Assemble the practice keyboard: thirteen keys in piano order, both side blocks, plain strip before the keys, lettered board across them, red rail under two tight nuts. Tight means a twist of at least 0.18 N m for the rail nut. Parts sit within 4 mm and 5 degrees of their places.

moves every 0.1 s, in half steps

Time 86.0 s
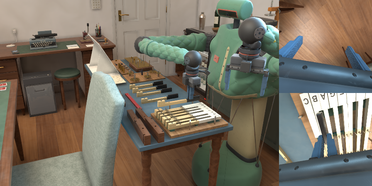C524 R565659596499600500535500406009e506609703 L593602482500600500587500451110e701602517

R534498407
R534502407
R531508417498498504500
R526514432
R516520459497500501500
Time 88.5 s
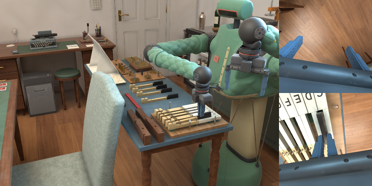C524 R575670566503600501536500407009e519616680 L593602482500600500587500451110e701602517

R501508503499500502500
R501508503498500504500
R503508504497500505500
R503506504
R501502503498500504500
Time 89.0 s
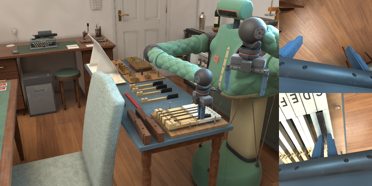C524 R575673566501600500536500407009e519617680 L593602482500600500587500451110e701602517

R501498503499500502500
hold
hold
R501496503500500500515
R501496503500500500506
hold
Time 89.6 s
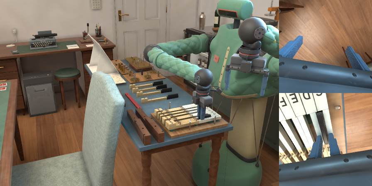C524 R575673566500600500536500407025e519617680 L593602482500600500587500451110e701602517

hold
R502494501
R502484501
R499472506
R494462524
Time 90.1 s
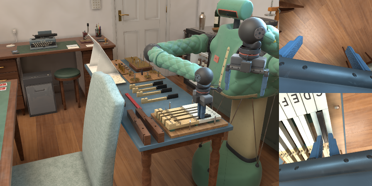C524 R575671567500600500536500407015e519615680 L593602482500600500587500451110e701602517

R486458545
R474464572
R468478589500500500508
R464488601
R465494599
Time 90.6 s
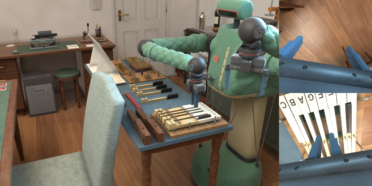C524 R569664583500600499536500407021e509611698 L592602482500600500587500451110e701602517

R464498601
R467498600
R464498601
R463498603
R463498603
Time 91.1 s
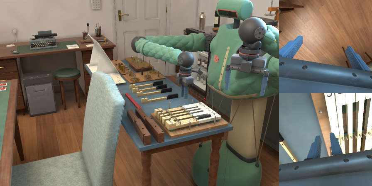C524 R560664610500600499536500407023e498612724 L593602482500600500587500451110e701602517

R465498599
R464498601
R466500602
R464504601
R466510597
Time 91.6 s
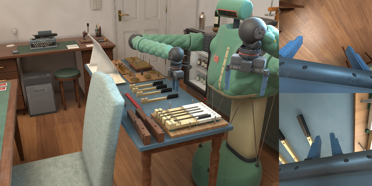C524 R549664640500600499536500407023e493614753 L593602482500600500587500451110e701602517

R472526582
R478538565
R487538538
R495528513
R501514503
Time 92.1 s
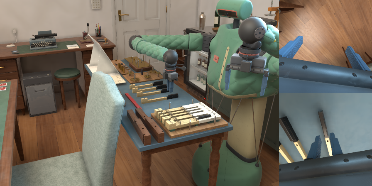C524 R544672654500600500536500407023e493620769 L593602482500600500587500451110e701602517

hold
hold
hold
R501504503
R501514503
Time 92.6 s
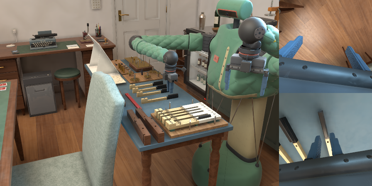C524 R544674654500600500536500407023e493621769 L593602482500600500587500451110e701602517

R501522503e499514497
R501524503e499514497
R501522503e500516496
R501518503e499514493
hold
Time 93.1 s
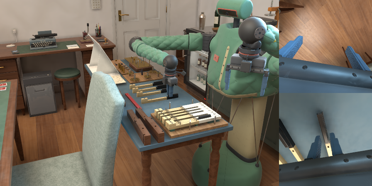C524 R544681654500600500536500407023e493624769 L593602482500600500587500451110e701602517

hold
R502494501
R503498504500500500477
hold
hold
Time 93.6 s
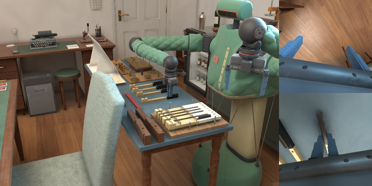C524 R544681654500600500536500407010e493624769 L593602482500600500587500451110e701602517

hold
hold
hold
R502486501
R503470499
R504446493
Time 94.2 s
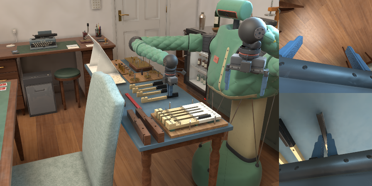C524 R544678654500600500536500407009e493622769 L593602482500600500587500451110e701602517

R508428484
R516422463
R523428442
R529448425499500502500
R534468416e510476397
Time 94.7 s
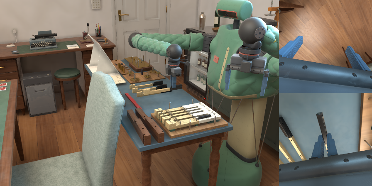C524 R549660641500600500536500407009e493612754 L593602482500600500587500451110e701602517

R537484409
R536494408
R537496406
R537496406
R537498406496500503500
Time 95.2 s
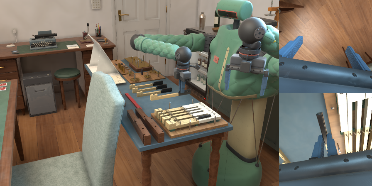C524 R557659617500600501535501406009e498610725 L592602482500600500587500451110e701602517

R536498408
R537496409
R538496407
R537500405499500502500
R536502408
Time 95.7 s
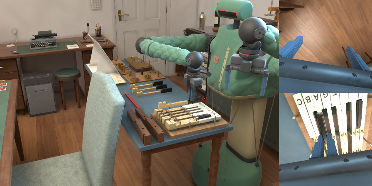C524 R567659588498600500535501406009e508609699 L593602482500600500587500451110e701602517

R533508418
R526514432496500503500
R516518461
R507518486
R501512498
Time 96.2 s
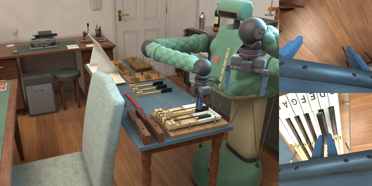C524 R573664573497600499535500406009e516610686 L593602482500600500587500451110e701602517

hold
hold
hold
hold
R501498503
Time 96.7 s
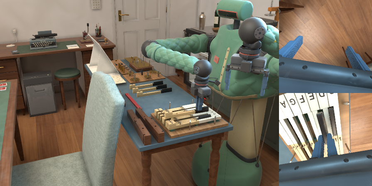C524 R573664573497600499535500406009e516611686 L593602482500600500587500451110e701602517

R501502503
R501506503
R501508503
R501508503
R501506503501500498500
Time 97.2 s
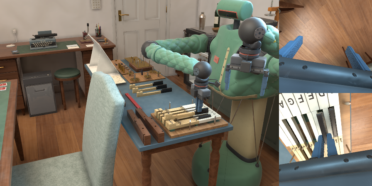C524 R573666573497600499535500406009e516612686 L593602482500600500587500451110e701602517

R501504503501500494500
R501502503502500492500
R501504503504500493500
R501504503
R501506503
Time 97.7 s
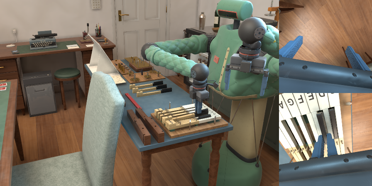C524 R573669573503600501535500406009e515615686 L593602482500600500587500451110e701602517

R501506503
R501508503
R501508503
R501508503499500502500
R501508503498500504500
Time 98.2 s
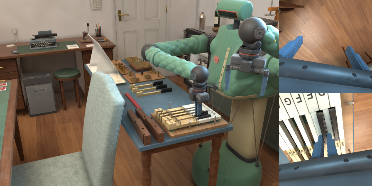C524 R573672573502600501535500406009e515617686 L593602482500600500587500451110e701602517

R503508504497500505500
R503504504
hold
hold
R501498503500500500515
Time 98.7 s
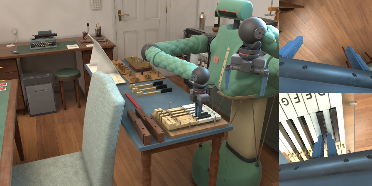C524 R573673573500600500535500406009e515617686 L593602482500600500587500451110e701602517

R502498501500500500506
hold
R501496503
R501494503
R501484503
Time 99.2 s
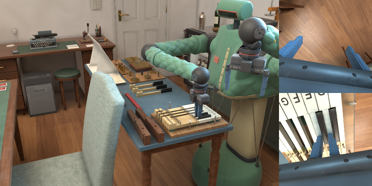C524 R573673573500600500535500406015e516617686 L593602482500600500587500451110e701602517

R501474507
R495462522
R487456543
R476466569
R469480587500500500508
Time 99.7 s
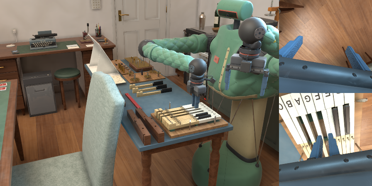C524 R569665584500600500535500406015e511612694 L593602482500600500587500451110e701602517

R466488597
R467494600
R468498598
R466498597
R468498598
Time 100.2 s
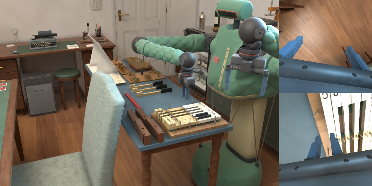C524 R560664610500600500535500407023e500612718 L593602482500600500587500451110e701602517

R468498598
R466498597e476504591
R466498597e481504589
R469498596e484506593
R469498596e488508595
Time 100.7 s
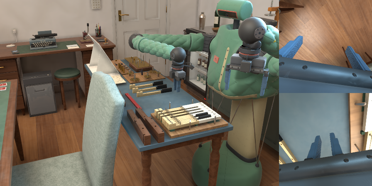C524 R551664637500600500536500407023e494613746 L593602482500600500587500451110e701602517

R465498599e492510599
R466498597e496510599
R467500600e501510604
R468498598e505504608
R467504595
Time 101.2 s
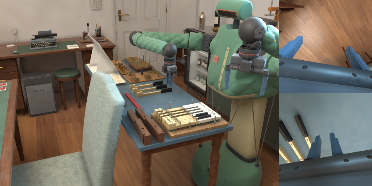C524 R542664663500600500535500407023e494614777 L593602482500600500587500451110e701602517

R468512594
R472524580
R480538562
R490538537
R497526514
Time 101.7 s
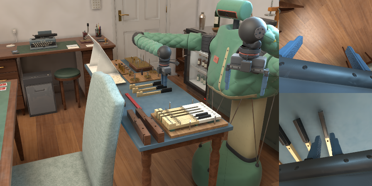C524 R537673680500600500535500406023e498620799 L593602482500600500587500451110e701603517

R499512502
hold
hold
hold
R503504504
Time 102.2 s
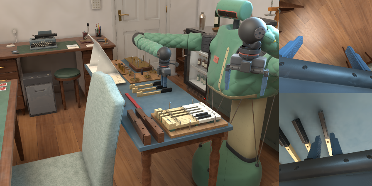C524 R536674679500600500535500406023e498621799 L593602482500600500587500451110e701603517

R501514503
R501522503
R501524503e499514493
R502522501e497512496
R502516501e497508496
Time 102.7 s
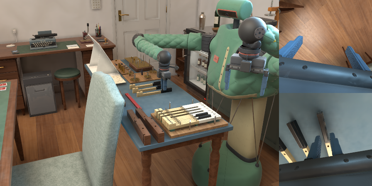C524 R537680679500600500535500406023e498624799 L593602482500600500587500451110e701602517

R501510503
hold
hold
R503498504500500500477
hold
hold
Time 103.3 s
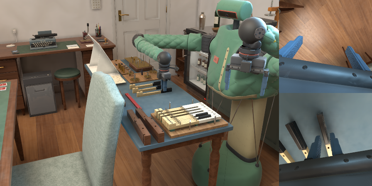C524 R537681680500600500535500406023e498624799 L593602482500600500587500451110e701603517

hold
hold
hold
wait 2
R502484501
R501468498
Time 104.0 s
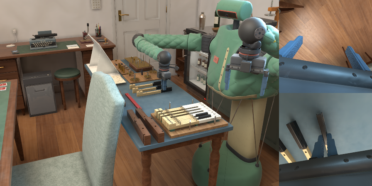C524 R537680679500600500535500406009e498624799 L593602482500600500587500451110e701603517

R505444491
R510424480
R516420459
R524428436499500502500e483456415
R531452417
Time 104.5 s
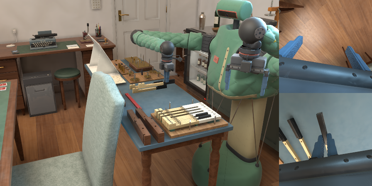C524 R541661668499600500535500407009e495614787 L593602482500600500587500451110e701603517

R534472407
R535488405
R537492402497500501500e497492379
R536498404
R537498402
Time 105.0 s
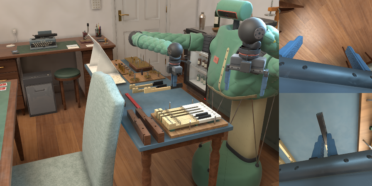C524 R549659643499600500535501406009e493610756 L592602482500600500587500451110e701603517

R538496403
R537498402
R536498404496500503500
R536498404
R536496404
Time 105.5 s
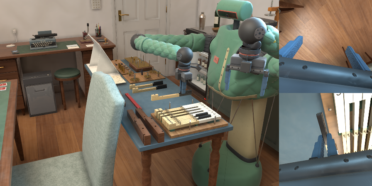C524 R558659616498600500535500406009e498609726 L593602482500600500587500451110e701603517

R537496402499500502500e538494389
R536498404
R537502405
R533508414
R526514428
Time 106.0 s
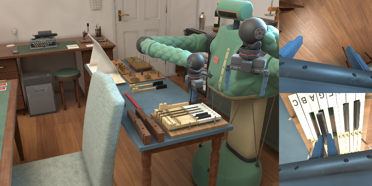C524 R568661587498600500535501406009e508608700 L593602482500600500587500451110e701603517

R516518456
R506518483
R501510498
hold
hold
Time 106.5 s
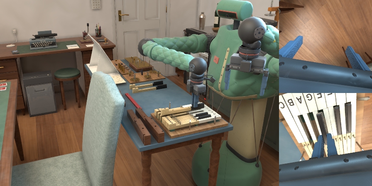C524 R569664582498600499535500406009e511610694 L592602482500600500587500451110e701602517

hold
R501498503
R501500503
R501502503
R501506503
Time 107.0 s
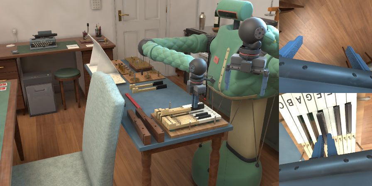C524 R569665582498600499535500406009e511610694 L593602482500600500587500451110e701602517

R501508503
R501508503
R501506503
R501504503500500496500
R499502502502500492500
